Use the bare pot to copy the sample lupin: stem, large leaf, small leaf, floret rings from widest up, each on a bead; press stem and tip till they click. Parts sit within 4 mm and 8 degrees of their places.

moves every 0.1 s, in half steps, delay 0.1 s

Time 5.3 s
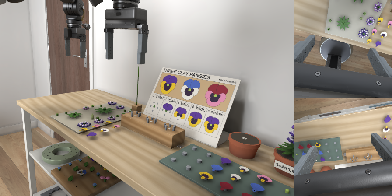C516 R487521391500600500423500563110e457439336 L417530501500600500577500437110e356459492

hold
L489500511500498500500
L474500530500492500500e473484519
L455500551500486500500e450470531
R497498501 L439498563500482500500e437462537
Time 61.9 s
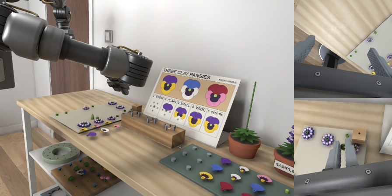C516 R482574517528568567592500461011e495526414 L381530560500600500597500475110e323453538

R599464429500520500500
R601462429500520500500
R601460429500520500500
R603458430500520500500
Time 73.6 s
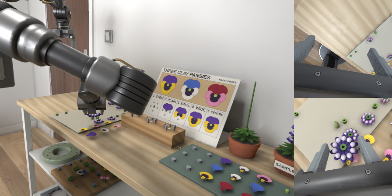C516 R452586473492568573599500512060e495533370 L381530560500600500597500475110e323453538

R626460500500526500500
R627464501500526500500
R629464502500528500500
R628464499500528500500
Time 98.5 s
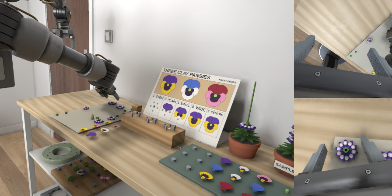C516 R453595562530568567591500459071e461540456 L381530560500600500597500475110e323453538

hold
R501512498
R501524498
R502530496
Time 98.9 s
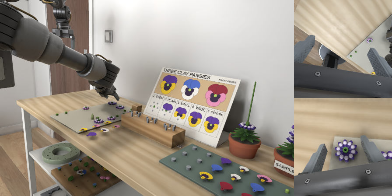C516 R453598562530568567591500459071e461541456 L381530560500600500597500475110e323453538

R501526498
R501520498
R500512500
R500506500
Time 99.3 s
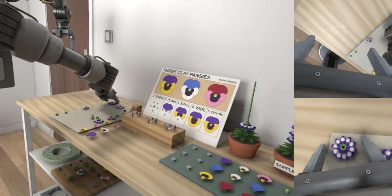C516 R453601562530568567591500459071e460542456 L381530560500600500597500475110e323453538

hold
hold
R500500500500500500477
hold
hold
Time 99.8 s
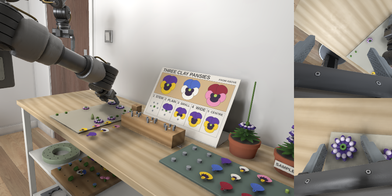C516 R453601562530568567591500459064e460542456 L381530560500600500597500475110e323453538

hold
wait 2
R500494500
R501476498
R508452492
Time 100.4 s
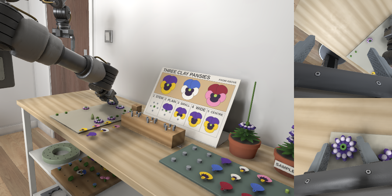C516 R453601562530568567591500459056e460542456 L381530560500600500597500475110e323453538

R524432473
R545424454
R565426438499504502500
R574430431499508502500
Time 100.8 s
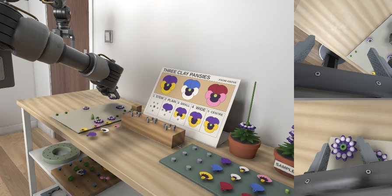C516 R461587554531568567591500458056e470538449 L381530560500600500597500475110e323453538

R581436425500510500500
R586440423500510500500
R589444422498510499500
R588448420497510501500
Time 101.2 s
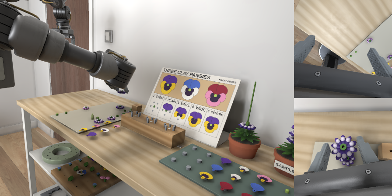C516 R474576542534568565588500453056e481534437 L381530560500600500597500475110e323453538

R588450420498512499500
R588452418500512500500
R588454418500512500500
R588456418499512502500
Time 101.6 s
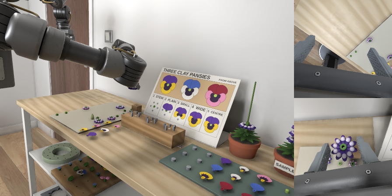C516 R493565524540568562584500446056e490529424 L381530560500600500597500475110e323453538

R586456419499514502500
R586458419498514499500
R588458420498514499500
R592460419500514500500
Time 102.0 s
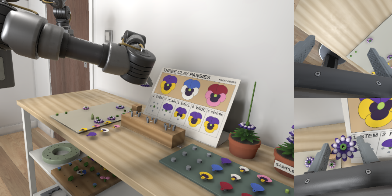C516 R508558510544568558580500440056e497523411 L381530560500600500597500475110e323453538

R594462420500516500500
R595464423500516500500
R596462421500516500500
R596460421500516500500
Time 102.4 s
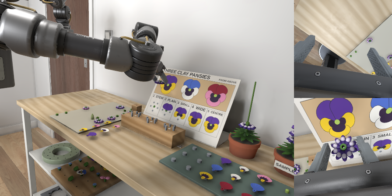C516 R526551495549568554573500432056e500518398 L381530560500600500597500475110e323453538

R597462419500516500500
R597464419500516500500
R596466421501518498500
R593464422501518498500
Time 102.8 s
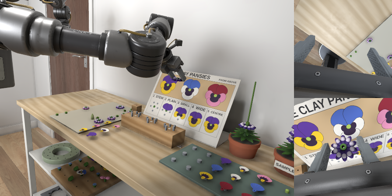C516 R544544480555568548566500425056e501513387 L381530560500600500597500475110e323453538

R593464422498518499500
R592464419498520499500
R592464419500520500500
R592464419501520498500
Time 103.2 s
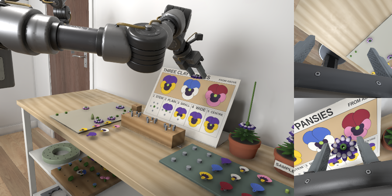C516 R565536463561568540555500416056e501509381 L381530560500600500597500475110e323453538

R592464419501520498500
R595464418500520500500
R595468418500520500500
R595474418498518499500
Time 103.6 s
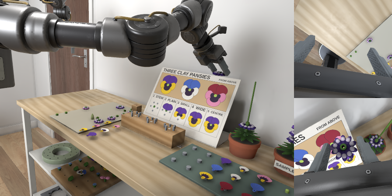C516 R583530447565569532544501410056e501504380 L381530560500600500597500475110e323453538

R591486421499512497500
R583498431
R561516447
R537526468
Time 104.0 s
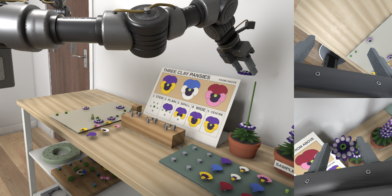C516 R599529433567568529539501408056e502499383 L381530560500600500597500475110e323453538

R516522487
hold
hold
hold
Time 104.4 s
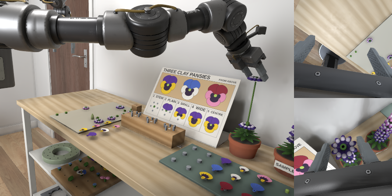C516 R601532432568568528539500408056e502500383 L381530560500600500597500475110e323453538

hold
R502500501
R504500502
R503506503
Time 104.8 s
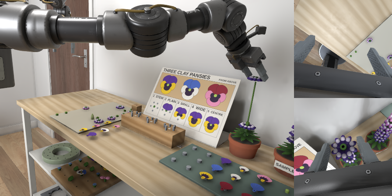C516 R601532432568568528539500408056e502500383 L381530560500600500597500475110e323453538

R501512503
R500512500
hold
hold
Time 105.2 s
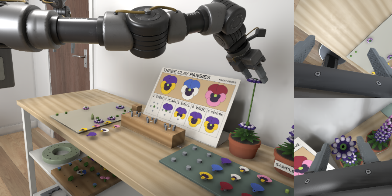C516 R601534432568568528539500408056e502501383 L381530560500600500597500475110e323453538

hold
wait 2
R497522501
R497548503
R499580502
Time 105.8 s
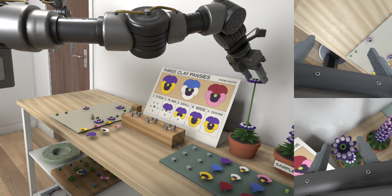C516 R601538432568568528539500408056e502503382 L381530560500600500597500475110e323453538

R502600501
R502610501
R500608500
R500596500
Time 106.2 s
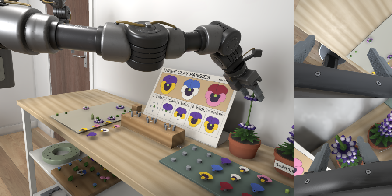C516 R602557432568568528539500408056e501513381 L381530560500600500597500475110e323453538

R499582502
R500558500
R498538499500500500515
R500520500500500500514
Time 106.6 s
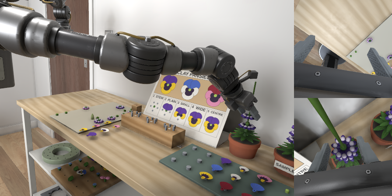C516 R601569432568568528539500408056e500519382 L381530560500600500597500475110e323453538

hold
hold
R498498499
hold
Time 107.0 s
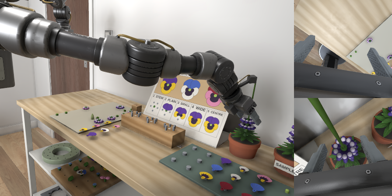C516 R602571432567568528539500408070e500519382 L381530560500600500597500475110e323453538

hold
hold
R480488490
R459478483
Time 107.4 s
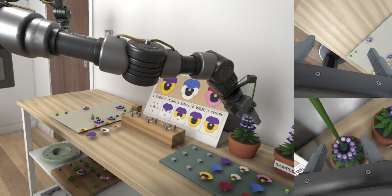C516 R601571432567568528539500408070e500519380 L381530560500600500597500475110e323453538

R430468482
R406468496
R386478513500488500500
R377490529500478500503
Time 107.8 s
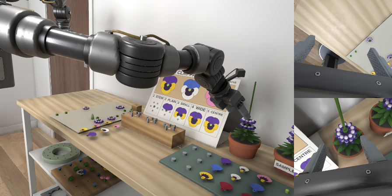C516 R584565430567568529540500408070e497516362 L381530560500600500597500475110e323453538

R373502540499468502500
R372506548501462503491
R376508548501458503500
R378508549501458503484
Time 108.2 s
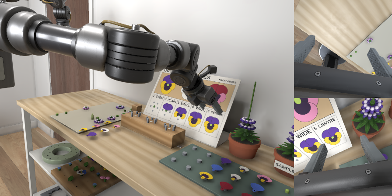C516 R561566439559568544560500420063e494512351 L381530560500600500597500475110e323453538

R377510551499458502500
R376512553500458500492
R377514555500456500500
R377512555500456500493
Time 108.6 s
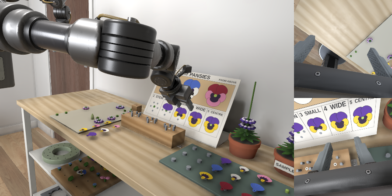C516 R538568448545568558579499439046e492511347 L381530560500600500597500475110e323453538

R376512554501458503500
R376512554501458503493
R376512553502458501500
R378512553500458500494e509518525
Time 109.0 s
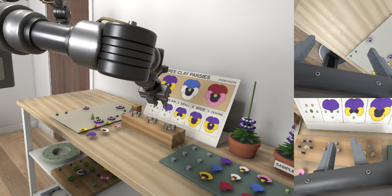C516 R511570460525568569594500466026e493513349 L381530560500600500597500475110e323453538

R381514552500460500500
R381512552500458500500
R376514553499458502500
R376510553499458502500
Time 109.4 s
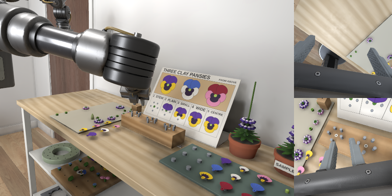C516 R488573470505568573600500493026e495519356 L381530560500600500597500475110e323453538

R378510553500460500500
R376510553500460500500
R379516551500460500500
R378518549500458500500
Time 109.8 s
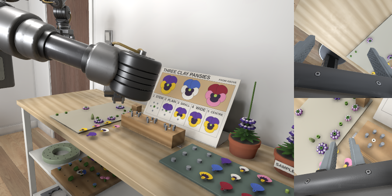C516 R467575479489568572599500516026e497528370 L381530560500600500597500475110e323453538

R379520547499458502500
R380518550499460502500e495540595
R380520550500460500500
R380522550500460500500
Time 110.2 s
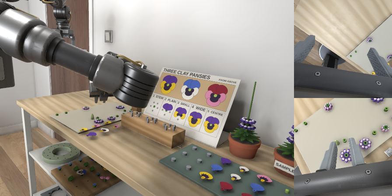C516 R441580489467568565589500545026e495536388 L381530560500600500597500475110e323453538

R378524549500460500500
R382526548500462500500
R382526548500462500500
R387528548500466500500
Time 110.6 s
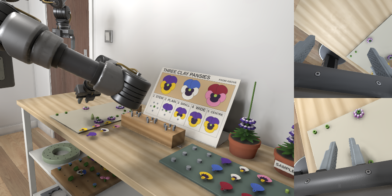C516 R418585499452568555575500566026e489544409 L381530560500600500597500475110e323453538

R391530548500476500500
R403534546
R427540539
R454540526
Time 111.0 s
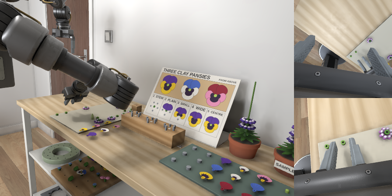C516 R402591507447568551569500572026e479551425 L381530560500600500597500475110e323453538

R479528513
hold
hold
hold
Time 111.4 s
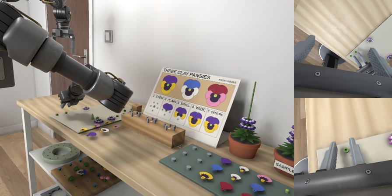C516 R400594508448568551570500572026e476554427 L381530560500600500597500475110e323453538

hold
R501514503
R501528503
R499536502
R499530502
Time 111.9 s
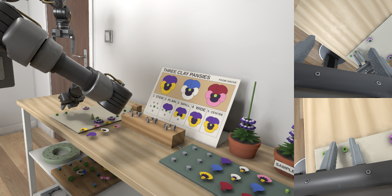C516 R400599509448568551570500572026e475556426 L381530560500600500597500475110e323453538

R500522500
R500514500
R500506500
hold
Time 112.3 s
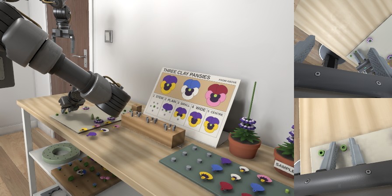C516 R400602509448568551570500572026e474558425 L381530560500600500597500475110e323453538

R500500500
R500500500500500500482
hold
hold
hold
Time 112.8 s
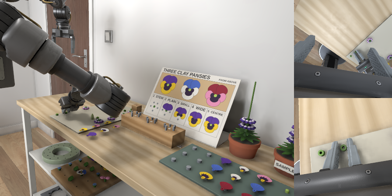C516 R400602509448568551570500572011e474558425 L381530560500600500597500475110e323453538

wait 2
R500496500500500500497
R503476499
R509454495
R534438486
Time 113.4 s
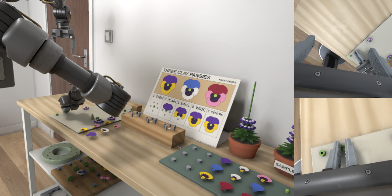C516 R401596508448568551570500572011e476556425 L381530560500600500597500475110e323453538

R563434474500504500500
R589434463500514500500
R604440454499524502500
R611448453499530502500
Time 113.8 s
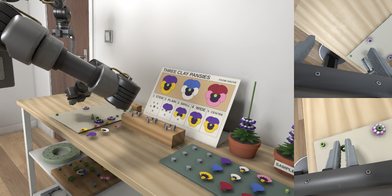C516 R415585502452568555575500566011e486547416 L381530560500600500597500475110e323453538

R612456454500534500500
R612460456500534500500
R612464456500534500500
R615464453500534500500e530446402
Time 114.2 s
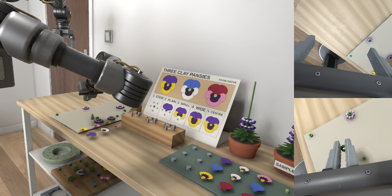C516 R437577494465568564588500547011e494538397 L381530560500600500597500475110e323453538

R616466451500536500500
R618464452500536500500
R618466452500536500500
R620466452500536500500
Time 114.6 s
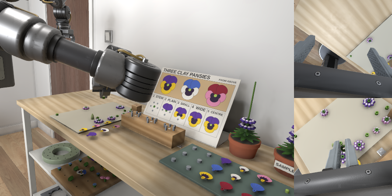C516 R462570483484568571598500522011e498528379 L381530560500600500597500475110e323453538

R620464452500536500500
R621464453500536500500
R622464451500536500500
R619466454500536500500
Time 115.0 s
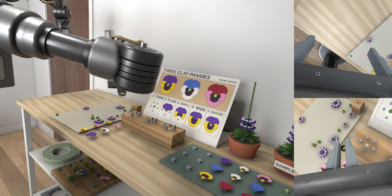C516 R483564475499568573600500501011e497519364 L381530560500600500597500475110e323453538

R610464459500536500500
R610458464501536498500
R616454462499538497500
R618452460498538499500
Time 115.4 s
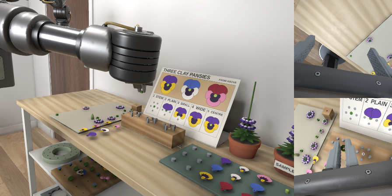C516 R505556467517568571597500477011e496512356 L381530560500600500597500475110e323453538

R616452460500538500500
R619456459500540500500
R619458459500540500500
R619460459498540499500
